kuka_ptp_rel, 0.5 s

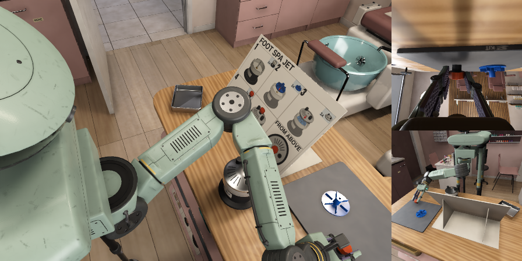R joints -20 108 99 127 -41 -89 70, 726 -271 50, 86 -6 -51, 7 100 0, 32. Torso joints 617. Base. Camera 294 -310 752, 25 60 -76, 92 -39 0

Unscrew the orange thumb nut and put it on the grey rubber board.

PTP_REL {A1 3.58, A2 -0.82, A3 7.77, A4 2.25, A5 13.51, A6 -6.66, A7 -6.88}
GRIP(26.3)
